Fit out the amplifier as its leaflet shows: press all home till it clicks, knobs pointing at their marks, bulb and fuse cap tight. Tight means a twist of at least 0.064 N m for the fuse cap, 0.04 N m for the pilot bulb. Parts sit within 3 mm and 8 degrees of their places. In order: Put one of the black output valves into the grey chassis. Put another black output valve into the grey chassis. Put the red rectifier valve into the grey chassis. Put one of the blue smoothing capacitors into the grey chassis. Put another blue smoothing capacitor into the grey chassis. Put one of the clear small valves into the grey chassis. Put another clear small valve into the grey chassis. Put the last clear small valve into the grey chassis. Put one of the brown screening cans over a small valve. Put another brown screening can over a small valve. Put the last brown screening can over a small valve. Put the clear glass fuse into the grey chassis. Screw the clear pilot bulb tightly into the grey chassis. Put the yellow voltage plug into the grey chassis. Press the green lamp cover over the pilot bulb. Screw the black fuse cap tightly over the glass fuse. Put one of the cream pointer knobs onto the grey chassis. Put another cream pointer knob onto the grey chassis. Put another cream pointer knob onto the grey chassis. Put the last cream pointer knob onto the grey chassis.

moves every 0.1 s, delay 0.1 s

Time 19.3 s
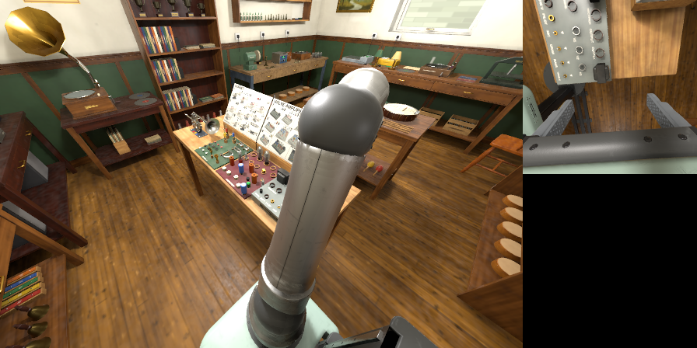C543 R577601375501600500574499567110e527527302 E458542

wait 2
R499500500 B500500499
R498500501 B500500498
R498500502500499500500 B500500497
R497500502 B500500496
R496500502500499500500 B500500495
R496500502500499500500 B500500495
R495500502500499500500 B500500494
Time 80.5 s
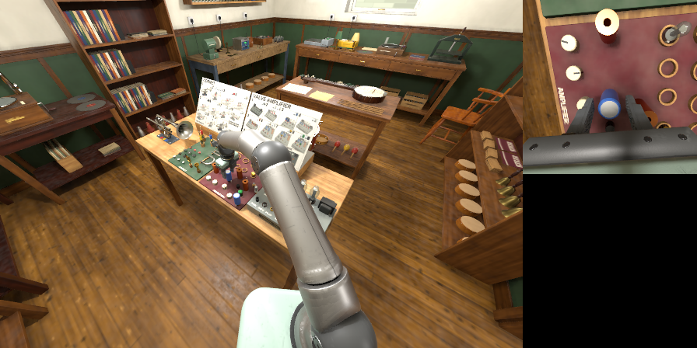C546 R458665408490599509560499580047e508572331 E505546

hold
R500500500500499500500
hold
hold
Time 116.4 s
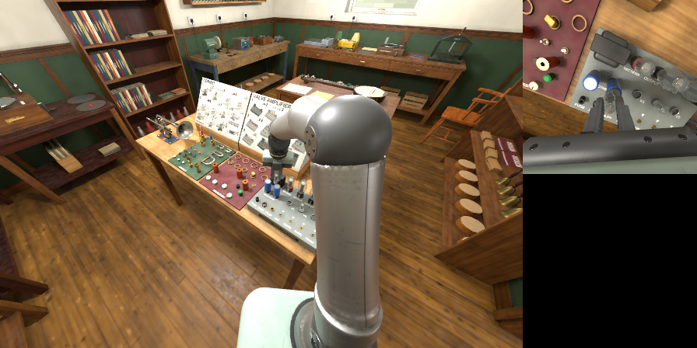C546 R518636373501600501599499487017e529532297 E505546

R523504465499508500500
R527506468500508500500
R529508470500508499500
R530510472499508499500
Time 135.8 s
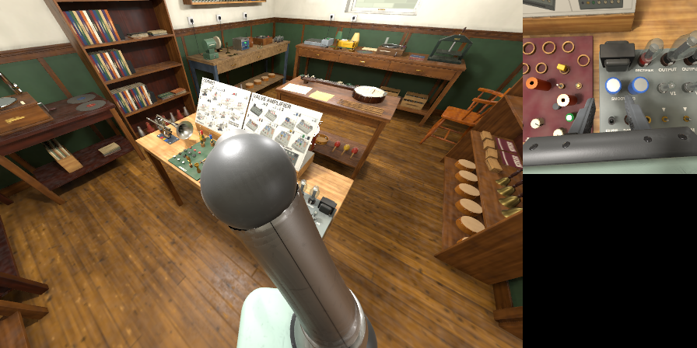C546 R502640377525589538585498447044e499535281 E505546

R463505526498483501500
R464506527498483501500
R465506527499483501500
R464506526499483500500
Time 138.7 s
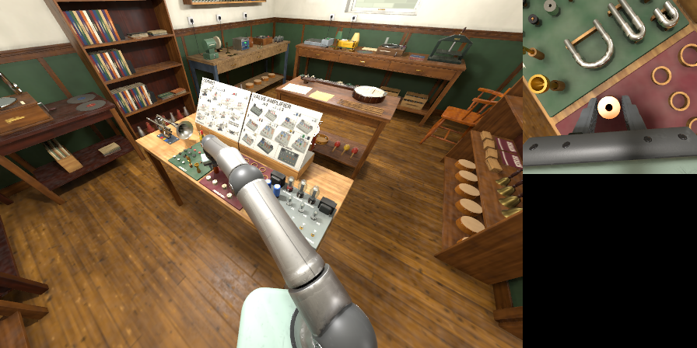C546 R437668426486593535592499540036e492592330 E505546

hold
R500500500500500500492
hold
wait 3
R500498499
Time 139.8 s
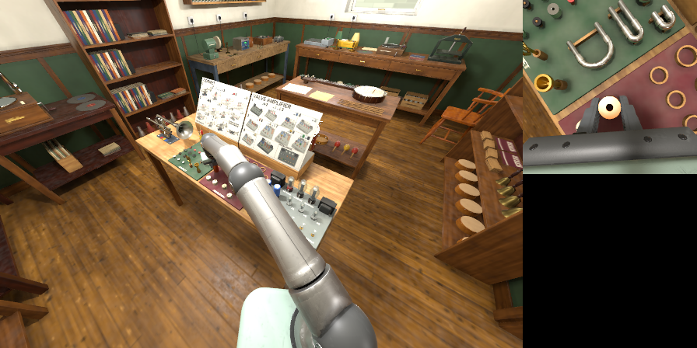C546 R437664426486593535592499540029e492589330 E505546

R510472489500504500500
R517472484500506500500
R523476479500508500500
R528483476500510499500
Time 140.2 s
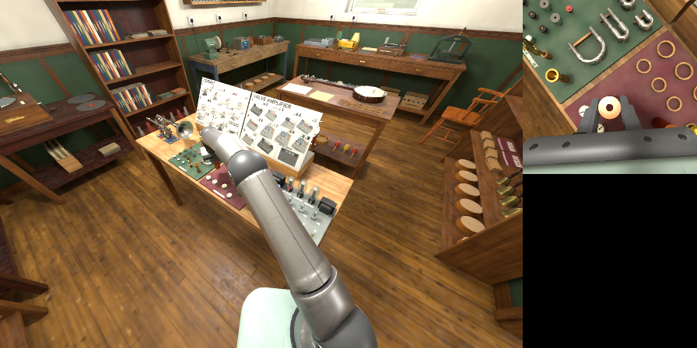C546 R443653420488592536594500533029e494574324 E505546

R531489474499511499500
R533492472499512500500
R535492471500512500500
R534493471500512499500
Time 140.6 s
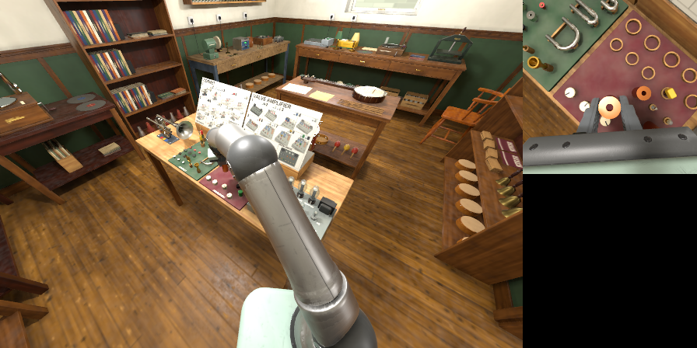C546 R457648408494592538599500516029e497557314 E505546

R534494472499513499500
R534494471499513500500
R533494470500512500500
R534494471500512499500
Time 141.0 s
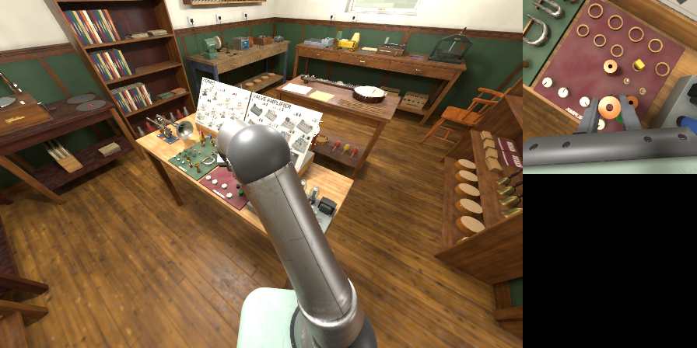C546 R471645397501592538600500499029e501545302 E505546

R534494472499513499500
R534494472499513500500
R534494472500513500500
R535494473500513499500
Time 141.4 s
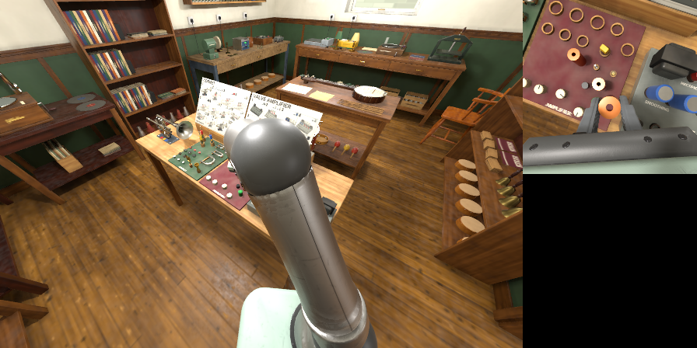C546 R488642382509593537598500478029e505536291 E505546

R536494474499513499500
R537494475499513500500
R537494475500513500500
R537494476500513499500
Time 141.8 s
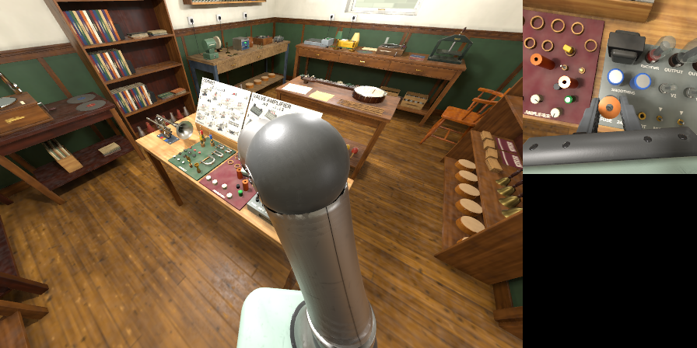C546 R504639371516593534591500459029e511530282 E505546

R537494478500513499500
R539495483499511500500e513493488
R539496490499509500500e512495493
R535499499500507500500
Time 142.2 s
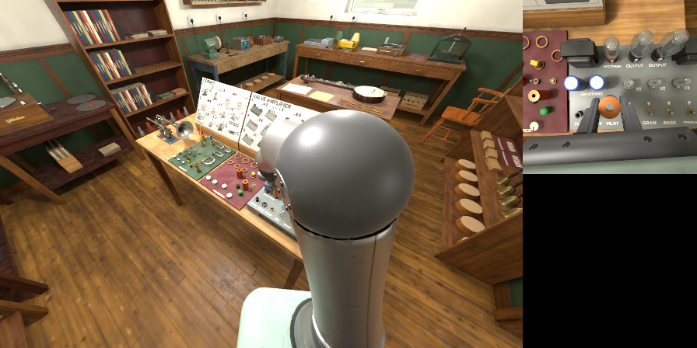C546 R521637362522593531582500443029e517526274 E505546

R531503504500505500500
R522506505500503499500
R513508504
R506507502
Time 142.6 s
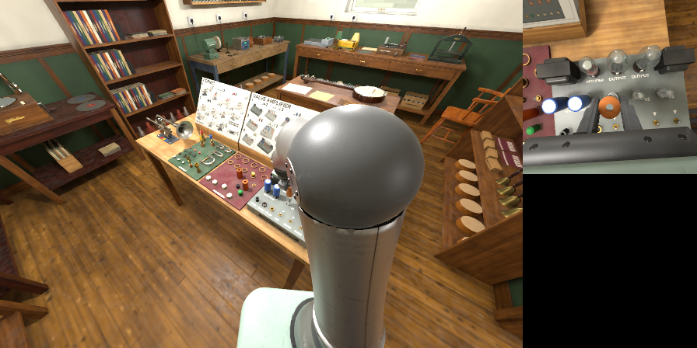C546 R533639364524593529578499438029e520525276 E505546

R502505500
R500503500
hold
hold
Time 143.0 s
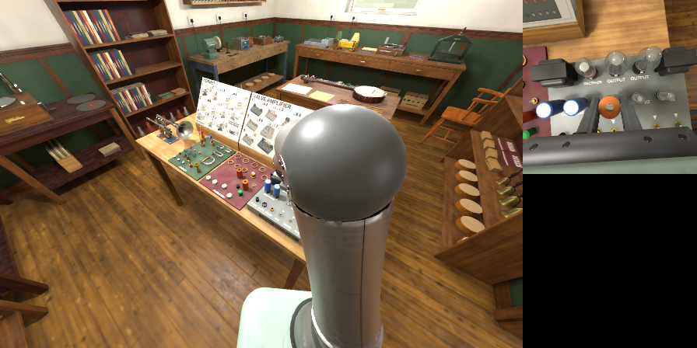C546 R534641364524593529578499438029e519526278 E505546

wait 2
R499501500
R499504500500500501500
R500507500
R501510500
R500512500
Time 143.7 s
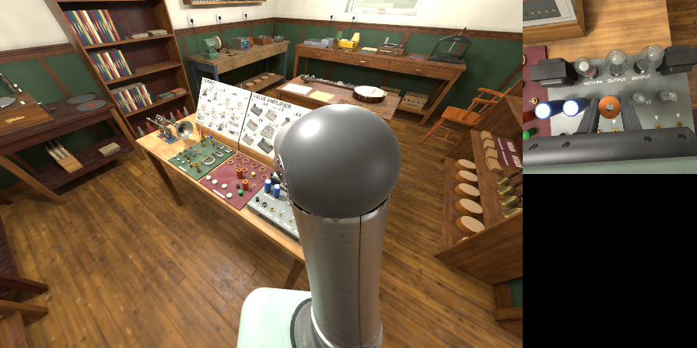C546 R534642364524593529578500438029e518527279 E505546

R500513500
R500514500
R499513500
R499512500
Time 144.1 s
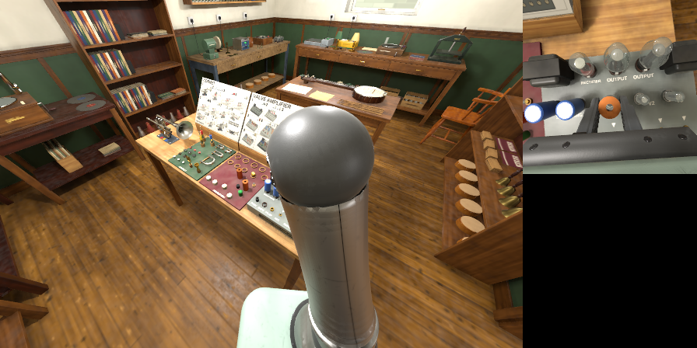C546 R534648364524593529578500438029e515529283 E505546

R500508499
R500505500
hold
hold
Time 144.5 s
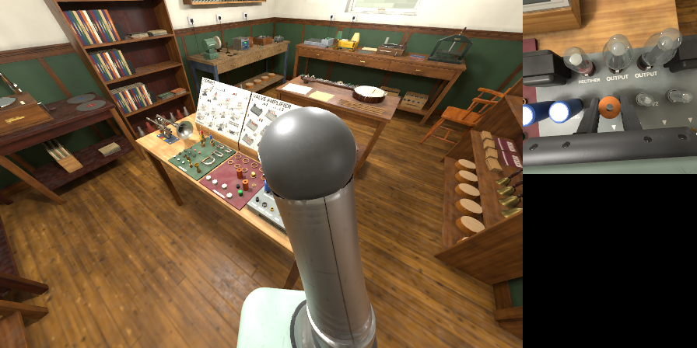C546 R534652364524593529578500438029e513530286 E505546

hold
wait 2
R500502500
R500503500
R501503500
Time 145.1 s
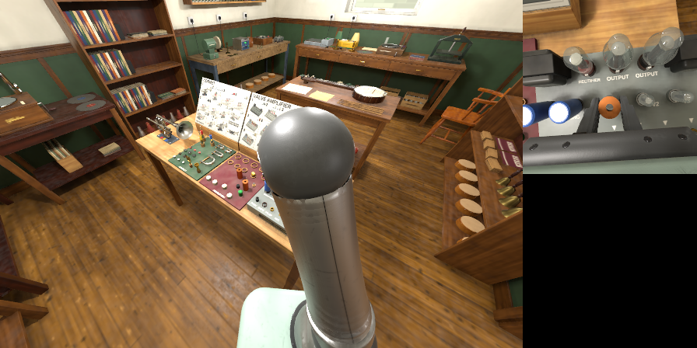C546 R534652364524593529578500438029e513531286 E505546

R501504499
R500505500
R499504501
R500504501
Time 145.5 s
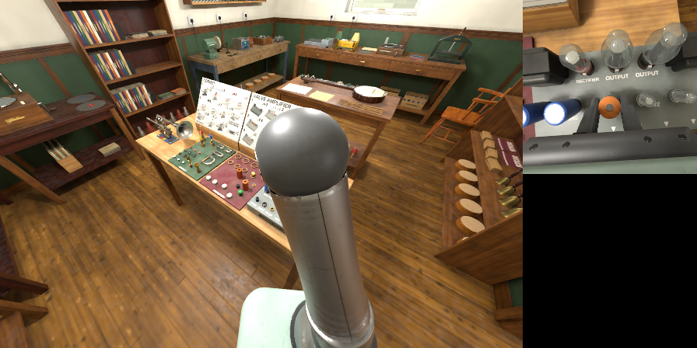C546 R534654364524593529578500438029e513531287 E505546

R500505501
R500505501
R500505501
R501506501
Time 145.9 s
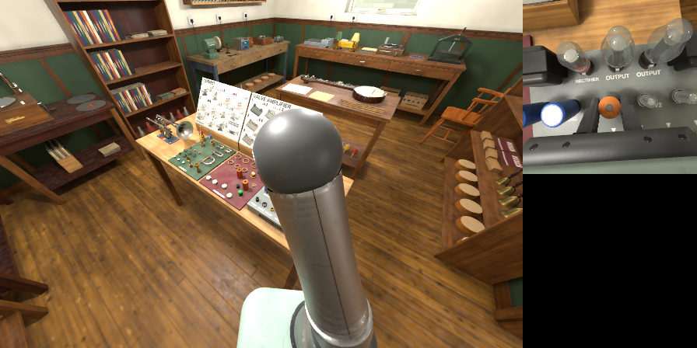C546 R534656364524593529578499438029e512532289 E505546

R501507502
hold
R501508502
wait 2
R501507502
R501506501
R500505501
R500503500
R500502500
R500500500
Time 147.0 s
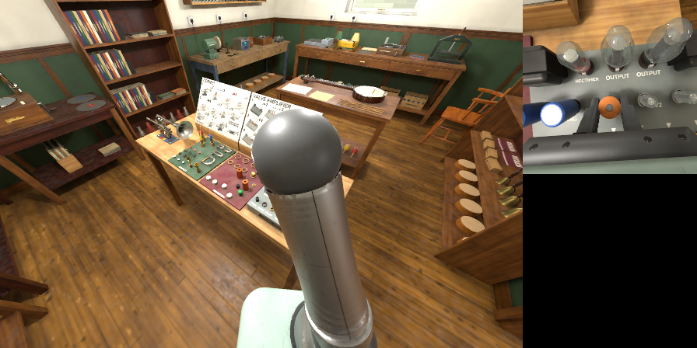C546 R534656364524593529578500438029e512532288 E505546

R500499500
R499498500
hold
R499498500500500500500
hold
hold
R500498500500500500514
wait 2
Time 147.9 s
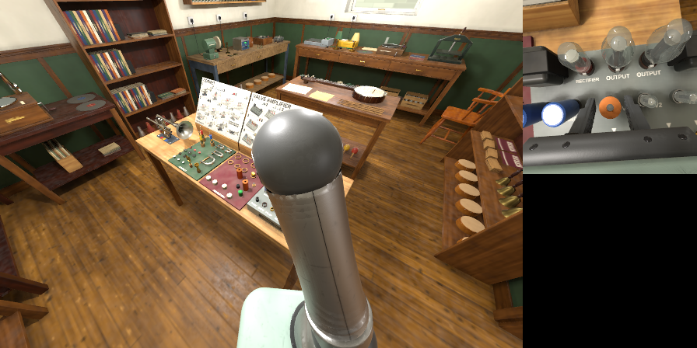C546 R534655364524593530578500438043e512532288 E505546

R500501499
R500499499
R500496499
R499491499
R498486498
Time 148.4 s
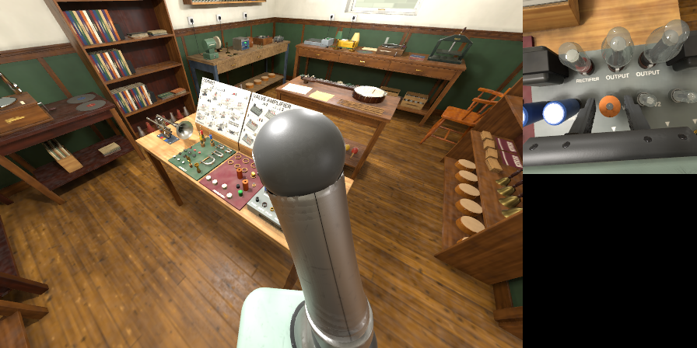C546 R534654364524593529578500438043e512531287 E505546

R497481498
R495477499
R489478502499497500500
R483483505498494501500
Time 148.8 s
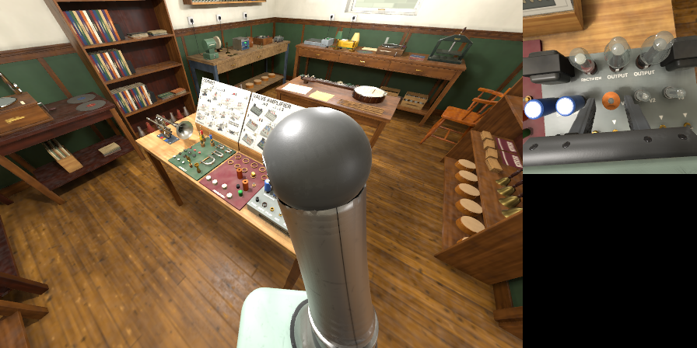C546 R532646363524593529578500438043e515528281 E505546

R477489511497492502500
R471493516496490502500
R465496519495488502500
R463497521495487503500
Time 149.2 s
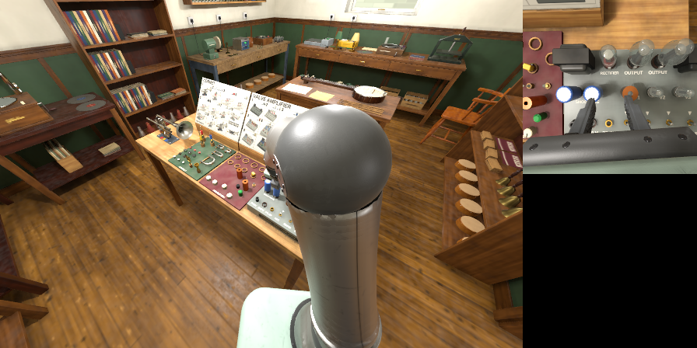C546 R522640368518594528585499448043e517528281 E505546

R465499524495486503500
R467502527495486502500
R469505528496486501500
R470507529496485501500
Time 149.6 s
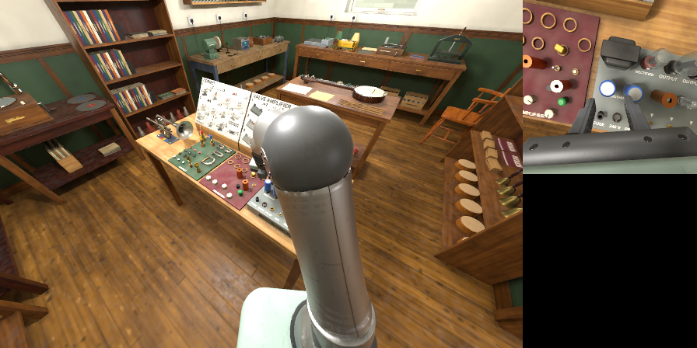C546 R506640378510597523594498467043e514532290 E505546

R472508530496485501500
R472508531496485501500
R472508531496484501500
R473509531496484501500
